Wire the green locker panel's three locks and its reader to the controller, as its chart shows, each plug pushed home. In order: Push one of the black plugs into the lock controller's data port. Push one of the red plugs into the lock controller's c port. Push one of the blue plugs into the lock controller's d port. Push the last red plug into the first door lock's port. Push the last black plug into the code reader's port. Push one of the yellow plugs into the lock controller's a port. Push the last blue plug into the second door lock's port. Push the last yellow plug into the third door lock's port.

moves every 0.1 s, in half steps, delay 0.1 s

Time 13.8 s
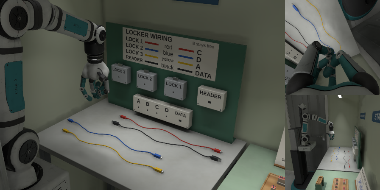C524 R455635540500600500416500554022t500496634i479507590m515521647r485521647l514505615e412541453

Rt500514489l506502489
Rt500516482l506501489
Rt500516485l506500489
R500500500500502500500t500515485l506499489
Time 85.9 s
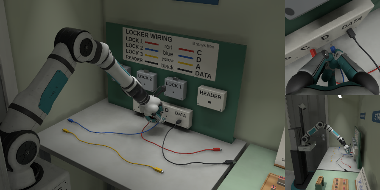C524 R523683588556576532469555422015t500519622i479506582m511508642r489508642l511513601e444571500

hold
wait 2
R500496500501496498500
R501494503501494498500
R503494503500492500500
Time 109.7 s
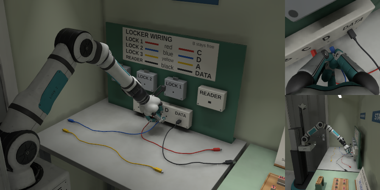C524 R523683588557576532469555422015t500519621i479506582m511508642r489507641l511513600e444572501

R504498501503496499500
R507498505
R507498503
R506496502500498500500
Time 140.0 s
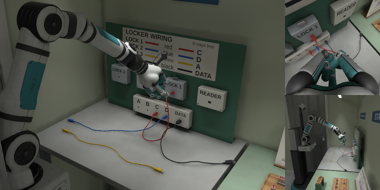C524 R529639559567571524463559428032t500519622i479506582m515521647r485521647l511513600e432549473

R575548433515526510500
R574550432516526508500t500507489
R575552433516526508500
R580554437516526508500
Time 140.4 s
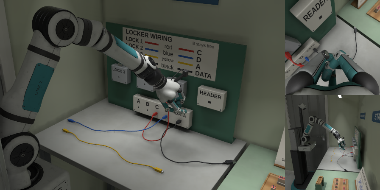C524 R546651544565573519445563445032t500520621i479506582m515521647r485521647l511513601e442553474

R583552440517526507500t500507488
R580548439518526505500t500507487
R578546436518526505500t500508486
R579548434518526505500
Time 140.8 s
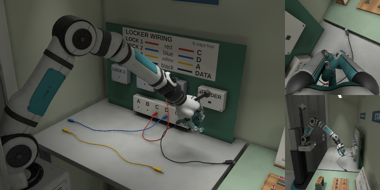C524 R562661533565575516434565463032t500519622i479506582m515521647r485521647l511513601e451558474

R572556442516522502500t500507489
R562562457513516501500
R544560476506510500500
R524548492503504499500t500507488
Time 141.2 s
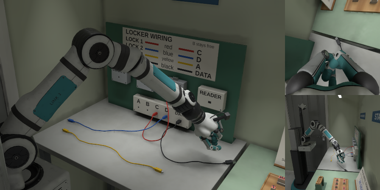C524 R578674520565575514427566483032t500520621i479506582m515521647r485521647l511513601e464567473

R509528499t500507487
R502510501t500508486
hold
Rt500507489
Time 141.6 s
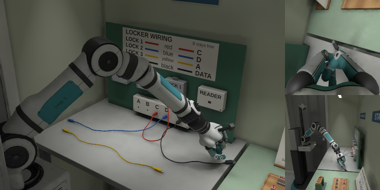C524 R582682519565574514427567485032t500520621i479506582m515521647r485521647l511513601e469572474

hold
hold
Rt500507488
Rt500507487
Rt500508486
hold
Rt500507489
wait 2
R496498500t500507488
Rt500507487
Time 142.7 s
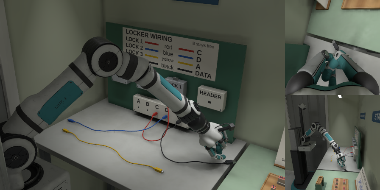C524 R582682520566574514427567485032t500520622i479506582m515521647r485521647l511513601e469572474

Rt500508486
hold
Rt500507489
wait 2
Rt500507488
Rt500507487
Rt500508486
hold
Rt500507489
Rm503504500r497504500
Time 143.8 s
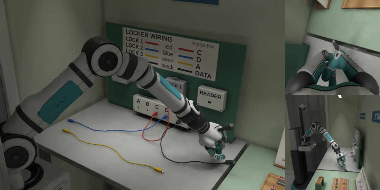C524 R581682520566574514427567485032t500520621i479506582m515521647r485521647l511513600e469572474

hold
Rt500507488m502503500
Rt500507487
Rt500508486
Rt500508484
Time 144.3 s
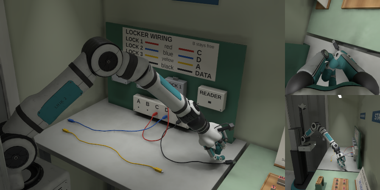C524 R581682520566574514427567485037t500519622i479506582m518525647r482525647l511513600e469572474

Rt500509483
Rt500509481
Rt500509479
hold
Rt500509482
hold
Rt500509482
R500498500t500509480
R510506502
R522514504t500509482
R529520503
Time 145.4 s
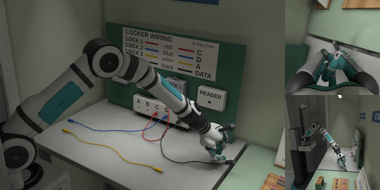C524 R584684520566574514427567485037t500519620i479506582m518525647r482525647l511513599e471575475

R527520502t500509481
R519520501t500509480
R513518501
R504516500t500509482
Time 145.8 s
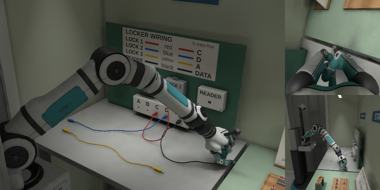C524 R589688521565574514427567485037t500519620i479506582m518525647r482525647l511513599e474580476

R499512497
R497506497t500509481
Rt500509480
R498498499
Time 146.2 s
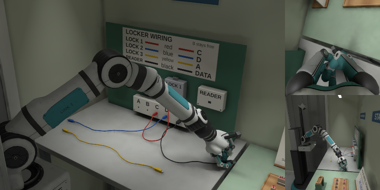C524 R589691521566574514427567485037t500519620i479506582m518525647r482525647l511513599e475582476

Rt500509482
Rm496495501r504495501l506496496
Rt500509481r503495501
Rt500509480m494492498r506491497
Rm493490495r507490495
Rt500509482m492489494r508490494
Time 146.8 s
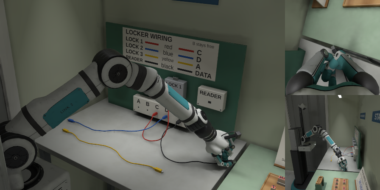C524 R589691521566574514427567485030t500519620i479506582m515520647r485520648l511513599e475582476

Rt500509484m491491494r510491494
Rt500508488m488493493r512493493
Rm485495493r515495493
Rt500508488r515496493
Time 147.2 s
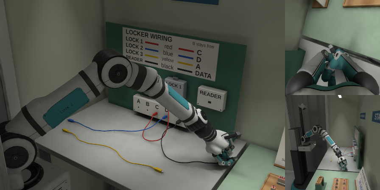C524 R589691521566574514427567485020t500520619i479506582m513511643r486511644l511513599e475582476

hold
hold
R498476499
R495452502503496499500
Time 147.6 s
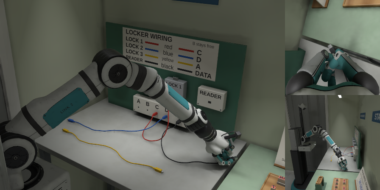C524 R589691521566574514427567485019t500520621i479506582m513510643r486511643l511513600e475582476

R476434517507484494500
R459426529508470490500
R450430534511464487500
R450440534516462487500
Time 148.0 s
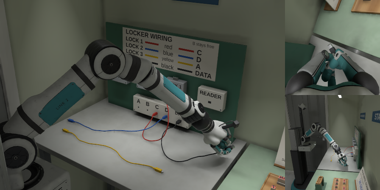C524 R585678525566571524432571479020t500520621i479506582m513510643r486511643l511514600e469573473

R450446534516462491500
R450450534517464496500
R457458528514468501500
R467468519508472507500
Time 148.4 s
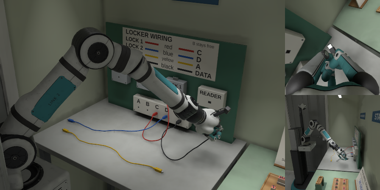C524 R574665533561562550445578471020t500520621i479506582m513510643r486511643l511513600e463564468

R473472515502476511500
R475472516498478512500
R475472516491480512500
R476472517487482510500
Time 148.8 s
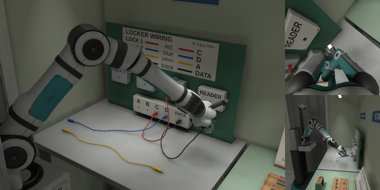C524 R567658539545565562446574461020t500520621i479506582m513510643r486511643l511514600e460561466

R478472519482482508500
R478472519476484508500
R484472524474486505500
R493474534476490501500
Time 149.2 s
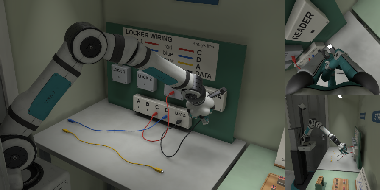C524 R562653542534575557447565446020t500520621i479506582m513509643r487511643l511513600e459560467

R507482543480494496500
R520486553488496493500
R524490550491498496500
R522492538490500503500
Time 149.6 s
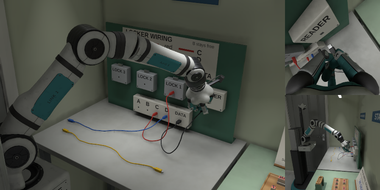C524 R564649552532582547452557434019t500520621i479506582m513509643r487511643l511514600e460564474

R515492523494502504500
hold
hold
hold
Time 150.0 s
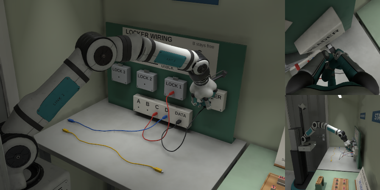C524 R567648557531585543450553431019t500520621i479506582m513509643r487511643l511513600e464570478

hold
hold
hold
R498498499499500502500
R500498500499500504500
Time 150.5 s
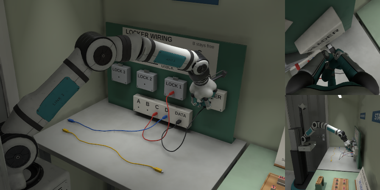C524 R567648557531585543450553431019t500520621i479506582m513509643r487511643l511513600e464569478

R502498501498502506500
R500500500498504506500
R500498500499502504500
R500498500499502504500
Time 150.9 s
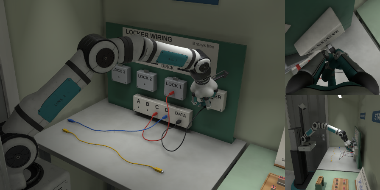C524 R567648558528587541447550431019t500520621i479506582m513509643r487511643l511514600e465572479

R501496503499502504500
R500498504499502504500
R500496504499502502500
R502496505
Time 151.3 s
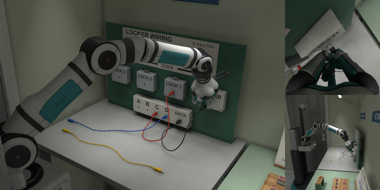C524 R568648559526588540445548432019t500520621i479506582m513509643r487511643l511513600e467574480

R502498505
R503500503
R502498505
R504496506
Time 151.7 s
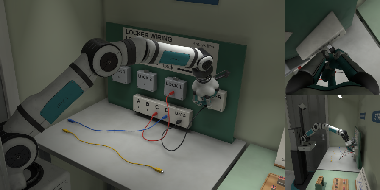C524 R569648560526588540444547432019t500520621i479506582m513509643r487511643l511514600e468575481

R503496508
R503496508
hold
R501498503
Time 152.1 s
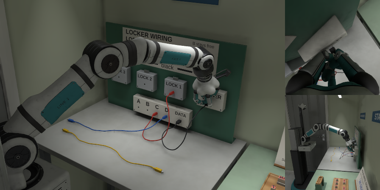C524 R570648561526588540444547432020t500520621i479506582m513510643r487511643l511514600e468577482

hold
hold
Rm503505500r496505500
hold
Rt500507489m504505500
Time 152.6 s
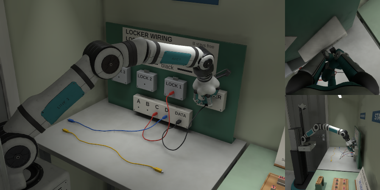C524 R570648562526588540445547432025t500520620i479506582m515513643r484515643l511513600e468577482

Rm504505499r497505499
Rm504505499r497505499
Rm503507500r497508501
R499498497t500507487m502508503r499506503
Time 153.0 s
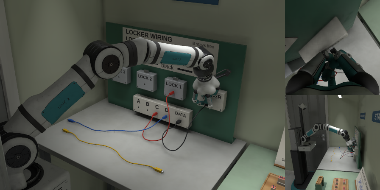C524 R570648562526588540445548432032t500520622i479506582m519518642r481519642l511514600e468577482

Rt500508486m499505503r501503503
Rr501502502
Rt500507489m499501502r501501501
hold
Rt500507488
Rt500507487
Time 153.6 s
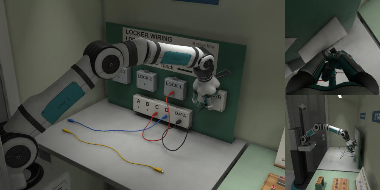C524 R570648562526588540444548432038t500520622i479506582m519524646r482525646l511514600e468577482

R494498493505498498500t500508485
R492498488510496495500t500508483
R491496486511496494500t500509481
R490498487511496494500t500509480l506496495
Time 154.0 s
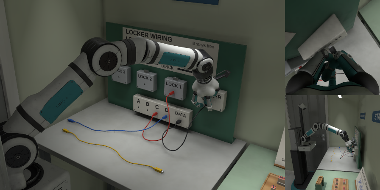C524 R569648560528585545447553433038t500519621i479506582m519524646r482525646l511513600e466573479

R489498489511498494500t500509483
R490498487511498494500
R490496487509500493500t500509481
R492498488507500492500
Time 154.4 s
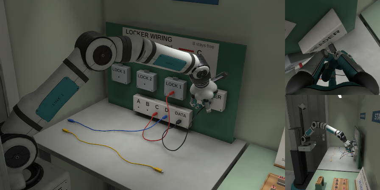C524 R567648558531580552451560437038t500519621i479506582m519524646r482525646l511514599e464569476

R494498493504500495500
Rt500509483
hold
Rt500509481
Rt500509480m496495501r504495501
hold
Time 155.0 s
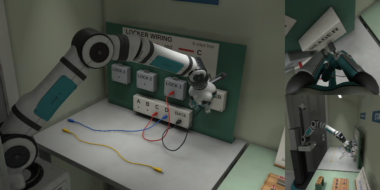C524 R567648557533578554453563438038t500519620i479506582m518524646r482525646l511514599e462566475

Rt500509483m496495501r504495501
Rm496495500r504495500
Rt500509481m496495500r504495500
Rt500509482m496495500r504495500
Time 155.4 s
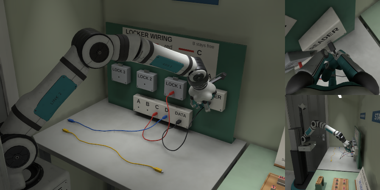C524 R567648557533578554453563438028t500520620i479506582m514518648r486519647l511513599e462566475

Rt500508488m496495500r504495500
Rm496495500r503495500
Rm496495499r503495500
Rt500507487m495494498r504494498
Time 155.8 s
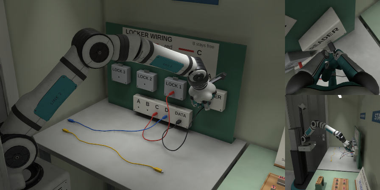C524 R567648557533578554452563438020t500520621i479506582m510513648r490514648l511514600e462566475

Rm495494498r505495499
Rt500508485m494494498r506495498
Rm493494497r507495498
R499498502t500507489r508494496
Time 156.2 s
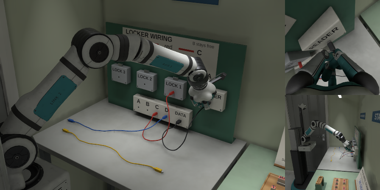C524 R566648557533578553452563438016t500520620i479506582m509511649r491511649l511514600e462566475

R502500505m493495497
R505502510m493496497
R506500511
R506498511
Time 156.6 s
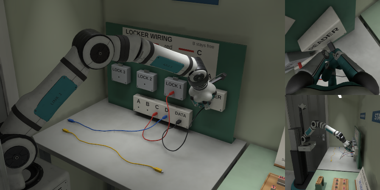C524 R567648557533578553452562438016t500520621i479506582m509511649r491511649l511514600e463567475

R509500514t500508486
R511500517m493494496
Rt500507489m493494496
R509502514
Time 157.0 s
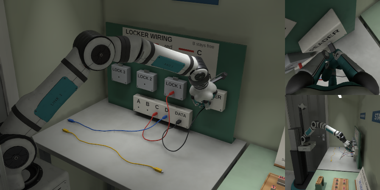C524 R567648558533578553452562438019t500520621i479506582m509514650r491514650l511514600e464568476

hold
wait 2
R507500516
R509498516
hold
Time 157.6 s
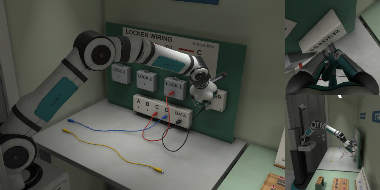C524 R567648558532579553452562438020t500520621i479506583m509515650r491515650l511514600e464568476

hold
hold
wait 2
R508498518
R510496519
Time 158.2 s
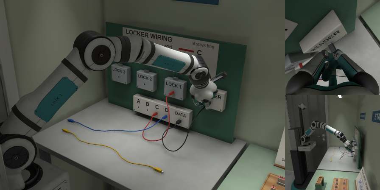C524 R568647558532579553452562438021t500520621i479506583m509516651r491515650l511514600e464569476

R508498518
R506498513t500507489
hold
hold
Rt500507487
Rt500507486
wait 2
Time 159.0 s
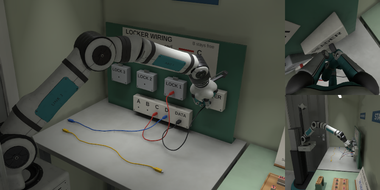C524 R568647559533579553452562438021t500520620i479506583m510516651r492515650l511514600e464569477

R499500502
R494500493
R495498496
R496496499m492495496r507494496
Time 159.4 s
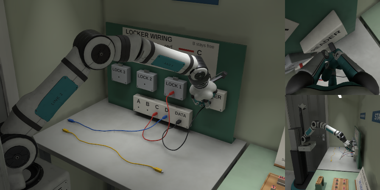C524 R567647559533578553452562438016t500520621i479506583m510511650r492511649l511514600e463567476

Rt500508486m492497497r507496497
Rt500508484
Rt500508485m504505501r496505501
Rt500507489
Rm504505500r496505500
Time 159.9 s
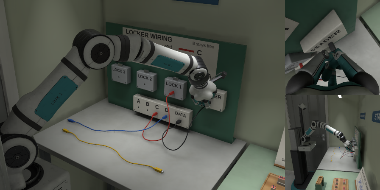C524 R567647559533578553453563438019t500520620i479506583m512513650r491512649l511514600e463567476

Rm503505500r496505500
Rt500507488m503506500r497505500
Rt500507487m503506500r497505500
Rt500508486m503505500r497505500
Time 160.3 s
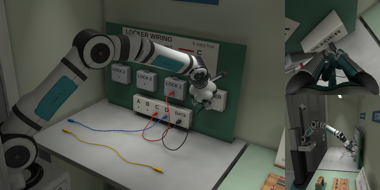C524 R567647559533578554453563438027t500520621i479506583m515518650r487517649l511514600e463567476

Rm501503499r497504500
Rt500507489r498503499
Rm499500498r499501498
Rm499499498r500500498
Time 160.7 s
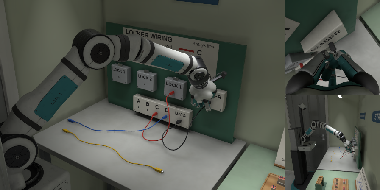C524 R567647559533578554453563438034t500520621i479506583m517523649r484522648l511514600e463567476

Rt500507488m499499498r501499498
Rt500507487
R499494497t500508486
R497478492
R491460484t500507489
R482446469
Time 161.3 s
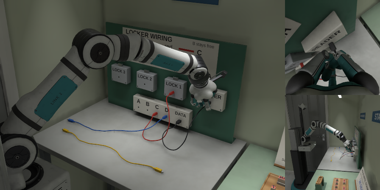C524 R567645558533578554453563438032t500520621i479506583m516521647r485521646l511514600e462566475

R472442455
R461442435
R450452425504504501500t500507487
R444476435513514505500t500508486
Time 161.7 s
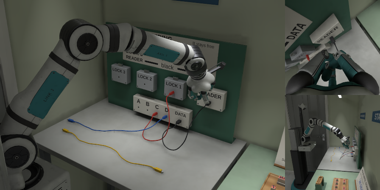C524 R562633548534577554453563439032t500520622i479506583m516521647r485521646l511514600e454557468

R442502450523526507500
R448524467526534506500t500507489
R453534477521538506500
R454540480517538507500
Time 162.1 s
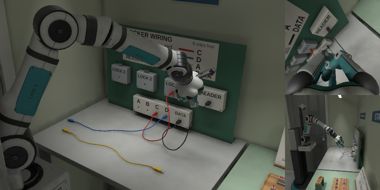C524 R549634537543569558439570462032t500520621i479506583m516521647r485521646l511514600e438547459

R453538477511538504500
R454538476507540503500t500507487
R456536476505538504500t500508486
R463530479503530503500
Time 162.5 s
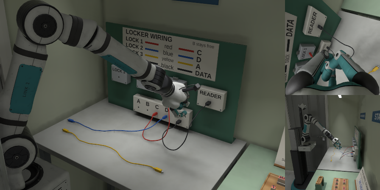C524 R539642532557566549429570488032t500520621i479506583m516522647r485521646l511514600e430544457

R472524485501524503500t500507489
R475522486502520501500
R475522486502520501500
R469530481503526499500
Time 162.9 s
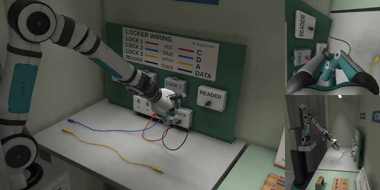C524 R533647529564567538427568502032t500520621i479506583m516522647r485521646l511514600e427543458

R459536478501532498500t500507487
R455536478496536499500t500508486
R455536478491536501500
R457538477488536504500t500507489
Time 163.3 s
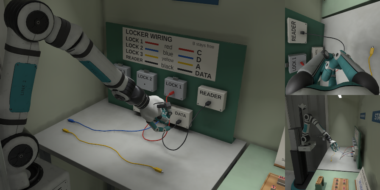C524 R524655524572566521431569519032t500520621i479506583m516522647r485521646l511514600e425543461

R457538477487536506500
R459538478484536507500
R460538480481538510500
R462534483482540512500t500507487
